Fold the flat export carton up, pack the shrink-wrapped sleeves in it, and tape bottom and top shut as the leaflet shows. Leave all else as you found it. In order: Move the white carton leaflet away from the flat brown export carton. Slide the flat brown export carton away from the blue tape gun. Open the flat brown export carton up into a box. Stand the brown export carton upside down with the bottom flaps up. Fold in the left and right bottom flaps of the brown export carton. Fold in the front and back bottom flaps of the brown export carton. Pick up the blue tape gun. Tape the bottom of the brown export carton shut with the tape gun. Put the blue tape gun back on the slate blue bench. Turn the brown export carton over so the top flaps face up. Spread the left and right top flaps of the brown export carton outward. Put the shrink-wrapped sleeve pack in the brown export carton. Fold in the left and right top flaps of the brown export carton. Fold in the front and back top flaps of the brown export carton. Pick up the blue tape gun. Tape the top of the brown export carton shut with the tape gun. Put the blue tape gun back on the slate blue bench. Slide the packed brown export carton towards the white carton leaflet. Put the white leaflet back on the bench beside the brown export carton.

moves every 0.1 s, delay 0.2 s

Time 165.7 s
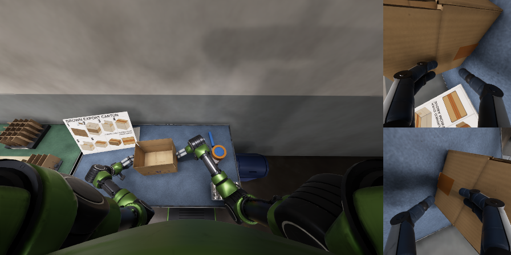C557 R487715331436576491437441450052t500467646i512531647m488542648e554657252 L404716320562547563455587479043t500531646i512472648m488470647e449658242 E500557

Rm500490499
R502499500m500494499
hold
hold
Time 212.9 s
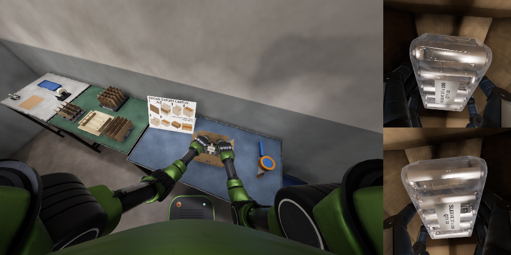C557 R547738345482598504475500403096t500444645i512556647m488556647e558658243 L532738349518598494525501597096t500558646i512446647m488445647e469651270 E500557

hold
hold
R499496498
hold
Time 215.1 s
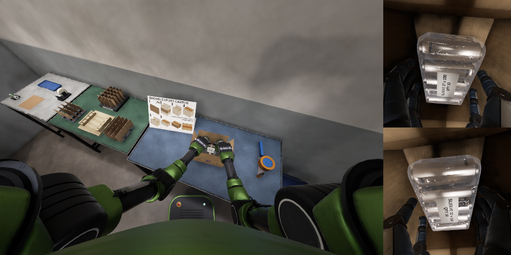C557 R548737346482598505475500403119t500432645i512567647m488567647e558658244 L532737350518598495525501597119t500569646i512432647m488432647e469651271 E500557

R498431499 L500430499
R498432498 L500431500
R499436498 L500436499
R499450498 L499451498
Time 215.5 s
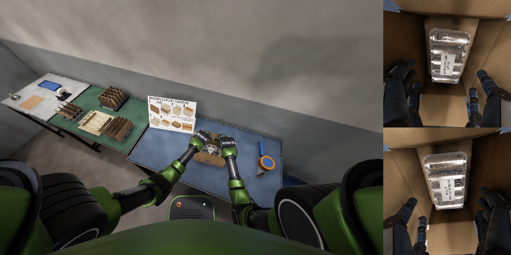C557 R547718347482598505475500403119t500432645i512567647m488567647e559658241 L532717350518598495525500597119t500569645i512432647m488432647e466653267 E500557

R499469499 L499470498
hold
L500495499
hold
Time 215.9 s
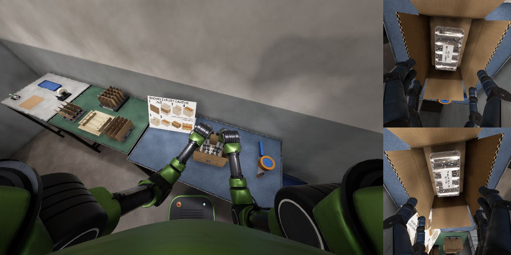C557 R547700347482598505475500403119t500432645i512567647m488567647e558658241 L532700350518598495525500597119t500569645i512432647m488432647e466653267 E500557

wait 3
R499498499
hold
L499499499
R499498499
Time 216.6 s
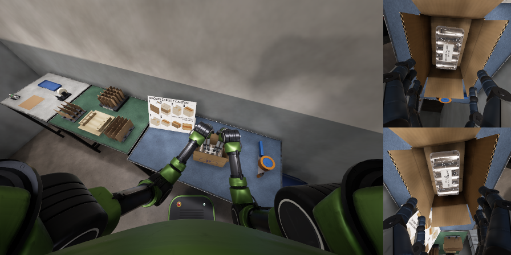C557 R547699347482598505475500403119t500432645i512567647m488567647e558658242 L533699350518598495525501597119t500569645i512432647m488432647e466653267 E500557

hold
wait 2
R506495498500501501500 L492495501499498499500m500499500
R514491496499504503500 L484491504497496498500t500495501i500503501m500503501
R526488492498510507500 L469489509493491496500t500497500i500503500m500503500
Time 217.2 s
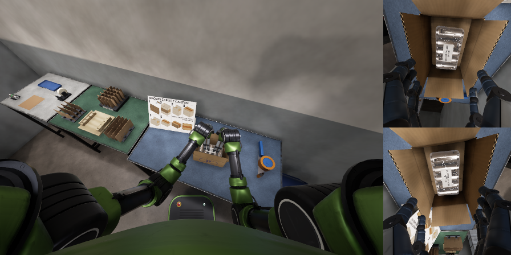C557 R547699347482598505475500403119t500432645i512567647m488567647e558658242 L532699350518598495525501597119t500569645i512432647m488432647e466653267 E500557

R535487488496516510500t500501500i500499500 L457489514489485493500t500492500i500508500m500508500
R542489486494522514500m500499500 L445492518484479490500t500489499i500510499m500510499
R545493486492526517500m500501500 L439496521480474488500t500489499i500511499m500510499
R545497488492529519500t500505501i500497501m500497501 L438501522477471487500t500489500i500511500m500510500
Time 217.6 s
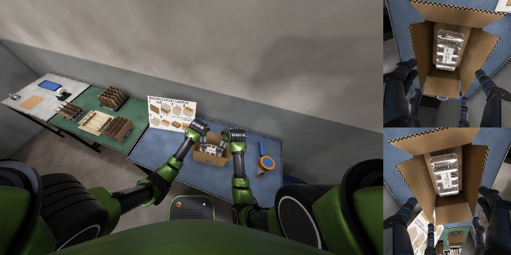C557 R554696345476597505467496406118t500432645i512567647m488567647e558658241 L525696353522597490517506598110t500564646i512437647m488437647e464653268 E500557

R543500489491531520500t500502500i500498500m500498500 L441506522475469486500t500487500i500512500m500512500
R539503490491531520500t500503501i500497501 L445511520475468486500t500487500i500513500m500512500
R535505491491531520500t500499500i500499500m500499500 L450515518475468486500t500488500i500512500m500511500
R530509493491531520500t500503500i500499500 L457521516476469487500t500488500i500512500m500512500
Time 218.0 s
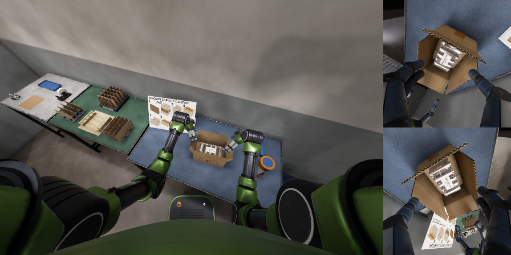C557 R568694341458591507443479421113t500435646i512565647m488565647e558658242 L506696359541588478489529595081t500549645i512451647m488450647e458652274 E500557

R525513494491531520500t500506501i500497501m500497501 L464527514476469487500t500488500i500512500m500512500
R515519499491531519500t500501500i500500499m500499500 L478539510477470487500t500488500i500512500m500512500
R505523504492530519500t500497499m500499499 L493549506478471488500t500488500i500512500m500512500
R490527509493525516500i500501499 L510551501483477490500t500488500i500512500m500512500
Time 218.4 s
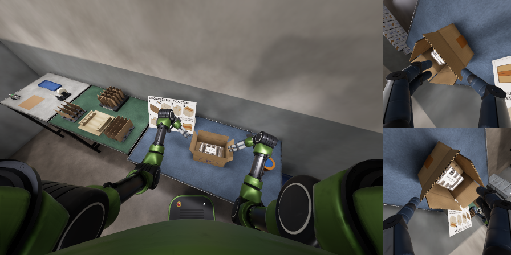C557 R578697339442580515427457447108t500438646i512563647m488564647e559658244 L492702365563573473466557575051t500533645i512466647m488465647e453650281 E500557

R478527512495519512500 L522548496488484494500t500488500i500512500m500513500
R473523513497512507500 L525537493t500489500i500512500m500513500
R476518511 L522527492497496499500t500495500i500505500m500506500
R484510507 L514515494t500497500i500505500m500506500
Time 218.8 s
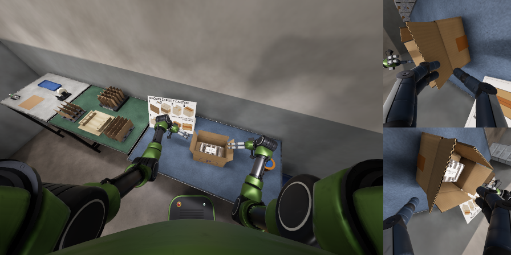C557 R577705342434570528425439474110t500435645i512563647m488563647e560658245 L493717366578559478457575550022t500519646i512480647m488479647e451647287 E500557

Lt500495498i500504498m500504498
L502502498t500491496i500507497m500507497
Lt500499500i500501500m500502500
R500499499500500500500 L500500499t500498500i500502500m500503500
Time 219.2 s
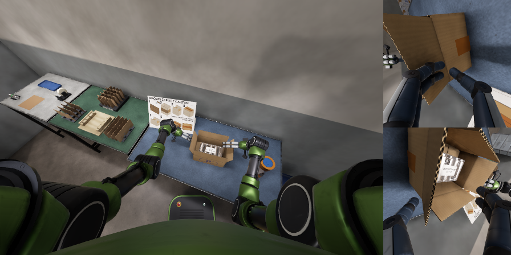C557 R570709345433568530426437479111t500435645i512563647m488563646e559658245 L499724365579557479456577546007t500512645i512488646m488488647e453645289 E500557

Lt500496499i500504499m500504499
Lt500503501i500499501m500499501
L502497499501500500500t500505502
R500499499500501500500 L507493500
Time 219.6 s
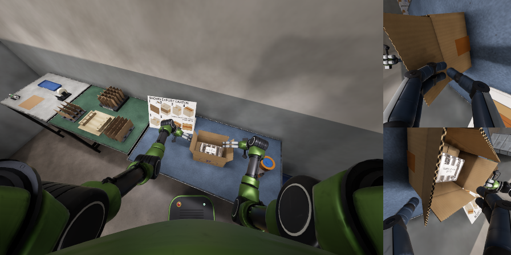C557 R570709345433568530425437479111t500435645i512563647m488563646e560658245 L499725365579558479456577546000t500507644i512492645m488492645e454645289 E500557

R498498500 L513489498501501500500
R494495500 L517487497m500499500
R490493501 L519489494
R488492501 L520493493501500501500
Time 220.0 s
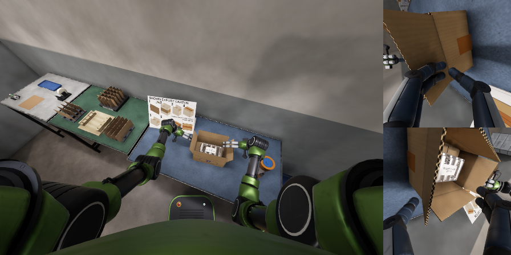C557 R571709345434568531425437480111t500435645i512563647m488563646e560658245 L501723365579558480456577547005t500511646i512490646m488490647e454646288 E500557

R487492502 L521498493501500502500
R487493502 L521502493501500504500m500497501
R485495504499501498500 L520505493501500505500m500496502
R483497506497503494500t500502501 L519507493502500506500m500495502
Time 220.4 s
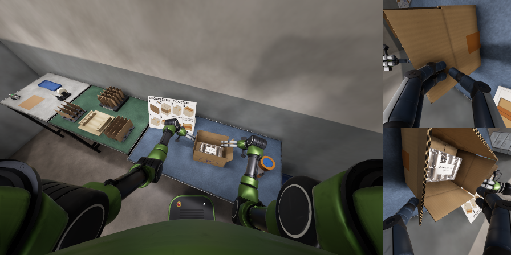C557 R567707346434568531425437480111t500435645i512563647m488563646e559658244 L507721363578559480455576547004t500512646i512490646m488492645e456647285 E500557

R480500507495505490500 L517507494502500506500
R478501508494506488500 L514506494502500506500m500494502
R478503509494507487500t500504501 L513506495501500505500m500494503
R479505509493507487500 L514507494501501505500m500495502
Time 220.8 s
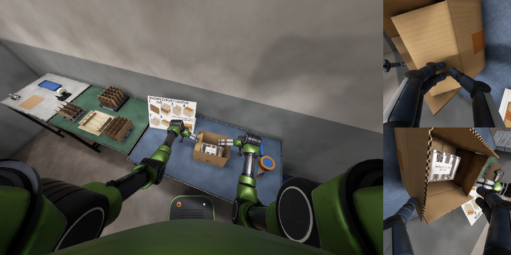C557 R562706348438573530421440484113t500433645i512563647m488563646e559658244 L513722362575564481451572549004t500511646i512490646m488492645e459647285 E500557

R480508509493508487500t500505501 L515508494501501505500m500499500
R481509509493508487500 L515510493501500505500t500501501m500502499
R480512510493509486500t500506501 L513510493m500503499
R478516511493510484500t500506502 L509508494500500502500t500504502
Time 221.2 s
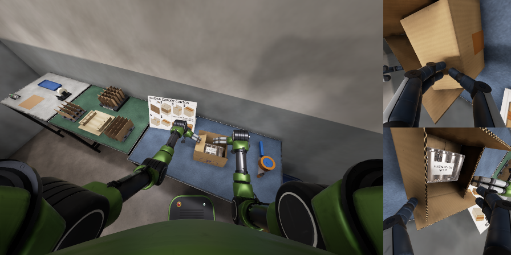C557 R556709351455584529412454496113t500433645i512563647m488563646e560658249 L517724362570569482446567550005t500510644i512489646m488486647e463647284 E500557

R476521512492511482500 Lt500506502
R475526513492512481500t500506502 Lt500507503
R477528512492512481500
R482529511494511482500 Lt500507503
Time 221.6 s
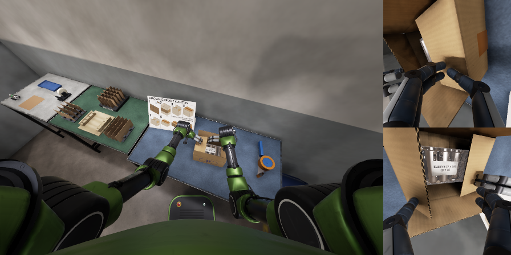C557 R550713354471592526406468508111t500435645i512563647m488563646e557657255 L518725361568571483444566551002t500508644i512489646m488489647e462647284 E500557

R487527509495509484500 Lt500508504
R491524505496506487500 Lt500509504
R494519503497503491500
Lt500510503
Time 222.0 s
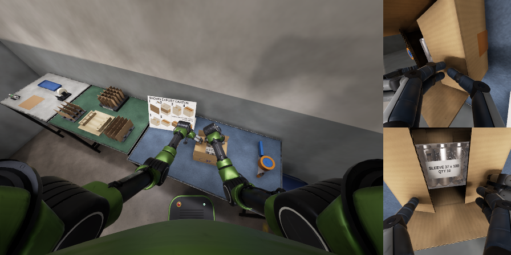C557 R545722358495598521403490523111t500435646i512563647m488563646e552654267 L519725361568571483444566551002t500509644i512489646m488489647e463647284 E500557

Rt500506501
R499505499 Lt500510503
Ri500501500
hold
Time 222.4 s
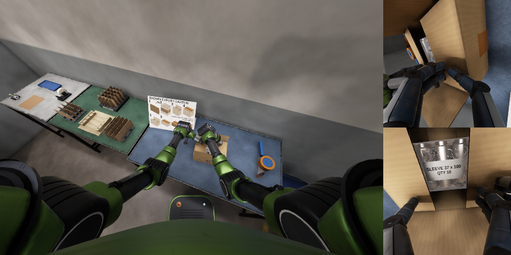C557 R544726359504598518403499525111t500435645i512563647m488563646e549653272 L519726361568571483444566550004t500510645i512489646m488490646e463647284 E500557

Rt500505501
Lt500510502
Rt500500501i500507499m500505500 L499501499
Rt500498501i500508499 L498497499m500498500
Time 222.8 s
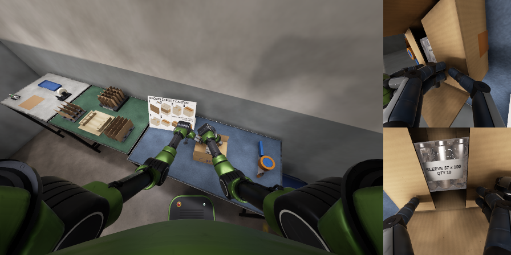C557 R543726359504598518403499525109t500436646i512562647m488563646e549653272 L519726361568571483444566550004t500511646i512489646m488490646e463647284 E500557

R499502499t500497501i500508499m500504500 L496493499t500509503m500498501
Rt500493501i500511499m500505500 L490487501499499500500m500496501
Rt500492500i500510499 L480484503499498499500t500501500i500501500m500498501
Rt500493499 L464484505498497498500t500495499i500500501
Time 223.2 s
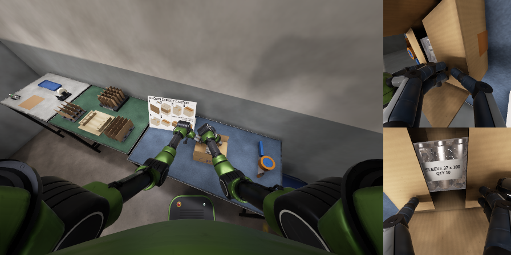C557 R543726358504598518403499525118t500434647i512569646m488569646e550653272 L518724361568571483444566550009t500516647i512489646m488491646e463647284 E500557

R501503498500500500500t500495499 L450488500497495497500t500493498i500500501
L447491483496494497500i500500499
Rt500502500i500494502m500497501 L452493463495492496500i500500499
Rt500507502i500491503m500494502 L464495445495492496500
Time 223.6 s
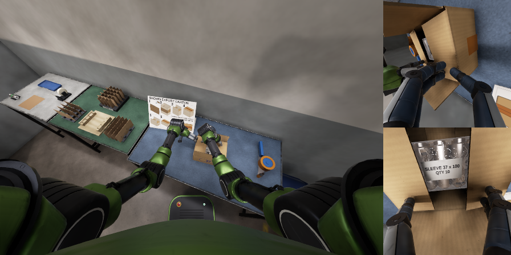C557 R543726359503598519403498525126t500426646i512578645m488572646e549653271 L507720361570569484444568546007t500513646i512489647m488489647e458649281 E500557

Rt500509503i500489504m500493503 L474495435495491495500
Rm500495502 L480495430494492495500
Rt500507502i500491503m500498501 L486494429494492495500
L500495432494492496500
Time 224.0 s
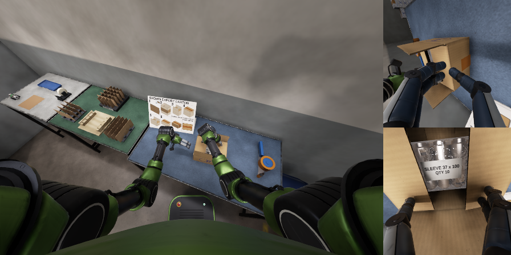C557 R543726359503598519403498525126t500428647i512576646m488567648e550653272 L495718345575565487443573537005t500512646i512490646m488489647e452655264 E500557

R501503498m500499500 L517496441495492496500
Rt500504501i500494502 L539497459496494497500
Rt500503501m500501500 L552498477497496497500
Rt500502501i500495502 L554499490
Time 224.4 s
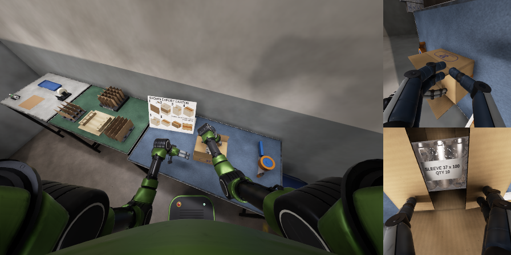C557 R543726359503598519403499525123t500430647i512574647m488566649e550653272 L496716325579561491443577528005t500512646i512489646m488489647e448658242 E500557

Rt500501500i500496501m500502499 L545498498
Rt500501500m500502499 L531493509499499499500
L519489519500500500500
Rt500501500i500496501 L513489528500502502500
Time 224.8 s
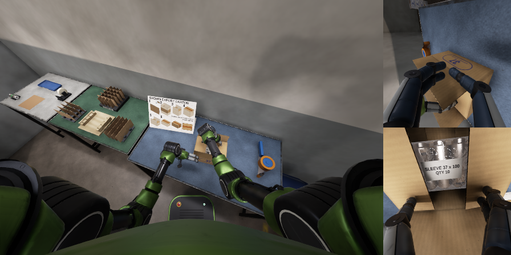C557 R543726359503598519403499525124t500430647i512574646m488567648e550653272 L512716321580560492444579524005t500512646i512489646m488489647e447658241 E500557

Rt500499500i500497501m500502499 L511492532500505504500
L511499534501507506500
L510504534501509507500
Ri500498501m500501500 L509509531502509507500
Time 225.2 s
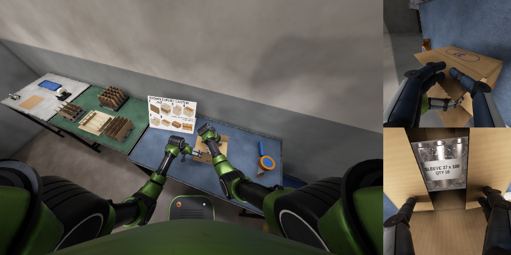C557 R543726359503598519403498525126t500429646i512574646m488570647e550653272 L517713331578562488442577526005t500512646i512489646m488490646e452657253 E500557

Rm500501500 L509513528502508506500
Rt500499500 L508515524502506505500
Rt500500499 L507518520502504504500
Rt500501500i500497501m500499500 L505521515502502504500
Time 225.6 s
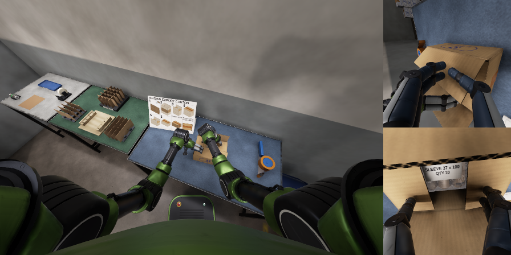C557 R543726359503598519403498525126t500428646i512574646m488571647e550653272 L519716339572567483440573532003t500509645i512489646m488489647e456656262 E500557

Ri500496501 L503522510t500505502
Ri500497501 L502519506502500503500t500507503
Rm500501500 L502515503t500508503
Rt500499500 Lt500509504
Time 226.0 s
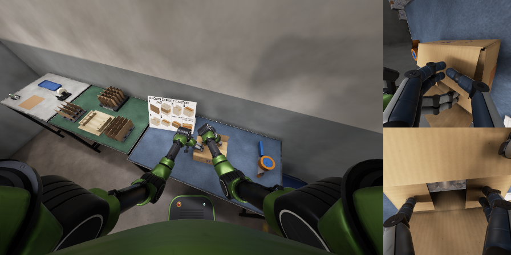C557 R543727359503598519403498525125t500429646i512572646m488570647e550653272 L520723343569570482438570535000t500506643i512489646m488489647e460653270 E500557

Lt500510504
L500503500t500511504
hold
Lt500511503
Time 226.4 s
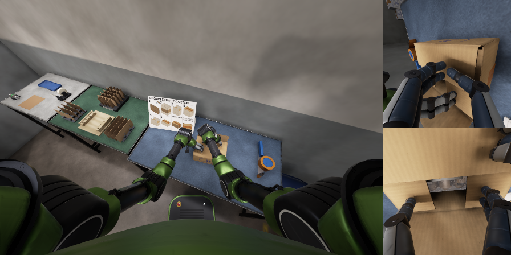C557 R543727358503598518403499525126t500429646i512572647m488571647e550653272 L520725344568571482437569535001t500508644i512489646m488489647e460653270 E500557

Lt500511503
Lt500512503
Lt500511503
hold
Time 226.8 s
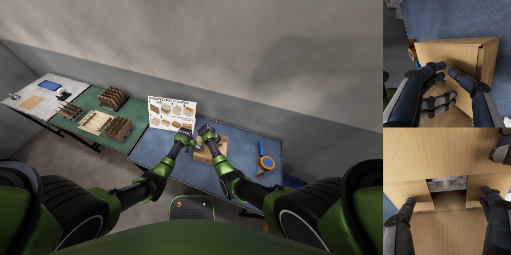C557 R543727358503598518403499525126t500428646i512572647m488571647e549653272 L520725344568571483437569535004t500510645i512489646m488489647e460653270 E500557

R500494499
R501484500t500501500m500497500
R504469499501499505500t500508502i500494502m500491502 Lt500511504
R509455498501499510500t500515504i500488504m500486503
R514443495502497518500t500501498i500497499m500498499
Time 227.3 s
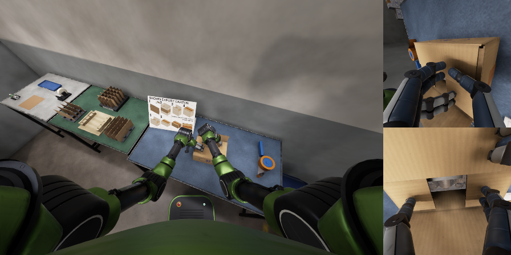C557 R543725358503598518403499525125t500429646i512571647m488570647e550653271 L520725344568571483437569535004t500511645i512489646m488489647e460653270 E500557

R519434493502496524500t500504497i500493498m500494498
R522432495503495530500t500503497m500495498 Lt500511503
R524434502504494534500t500509499i500492499m500491499
R521447519504494538500t500511500i500490500m500490500 Lt500511503
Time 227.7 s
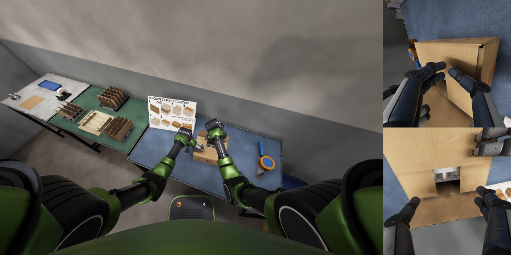C557 R547709358487597520404482523108t500437647i512563648m488561648e554655266 L520725344569571483437569535005t500511646i512489646m488489647e460653271 E500557

R518465537505493540500t500511500i500489500m500489500
R515491549504493539500t500511500i500489500m500489500
R513516553504494536500t500511500i500489500m500489500
R512539542503496527500t500511500i500489500m500488500
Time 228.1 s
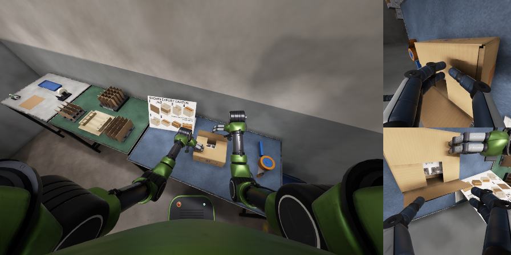C557 R552691362449583521418445515084t500449646i512551647m488549647e560654269 L520725345568571483437569535005t500512646i512489646m488489647e460653271 E500557

R511556526503499517500t500512500i500488500m500488500
R509560512t500512500i500488500m500488500
R505556504501501502500t500512500i500488500m500488500 Lt500512503
R500537495t500513500i500487500m500487500
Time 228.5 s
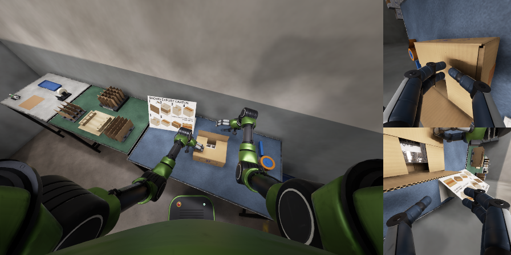C557 R556699376423560519440420509057t500463646i512538647m488535647e568648283 L520725344568571483437569535005t500511645i512489646m488489647e460653270 E500557

R495516484t500513500i500487500m500487500
R492501475501499497500t500513500i500487500m500487500
R490495469504497494500t500506500i500487500m500494500
R490498467505495492500t500506499i500494499m500494499
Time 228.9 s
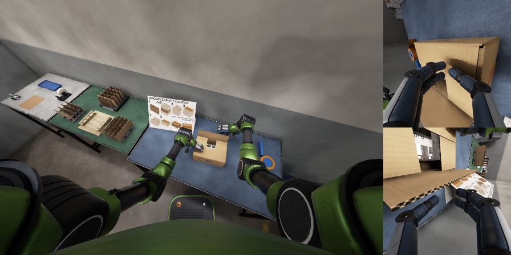C557 R557713376421558520442419508026t500478646i512523647m488520647e569647284 L520725344568571483437569535005t500511645i512489646m488489647e460653270 E500557

R490503467506493490500t500503499m500498499
R490509469506492491500t500507497i500495497m500494498
R491514470506492492500t500511496i500491497m500491497 Lt500512504
R492518473505493493500t500514494i500487495m500489496
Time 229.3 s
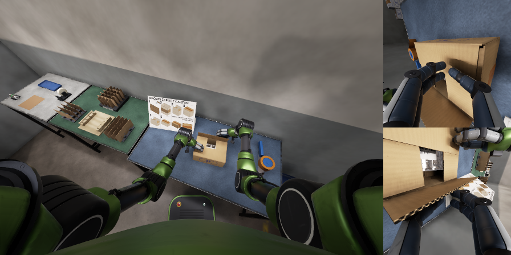C557 R554712367425563520436423502009t500487645i512514647m488512647e565653272 L520725344568571483437569535005t500511645i512489646m488489647e460653270 E500557

R493521477503496495500
R495523483501498496500t500493504i500497500m500505502
R496524488499499496500
R498521492i500499501
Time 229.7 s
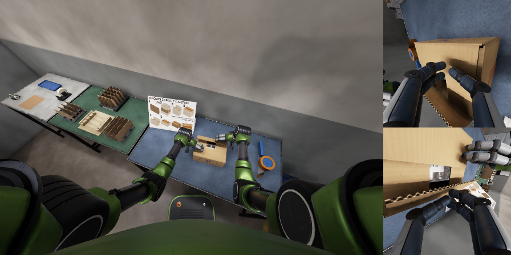C557 R552717359429568519430429493000t500498641i512511646m488505644e562656263 L520724344568571483437569535005t500512646i512489646m488489647e460653271 E500557

R498518494t500493503m500502501 Lt500511503
R498513496t500492503
R499508498500500499500t500490503
R500499501t500489504 L498498496
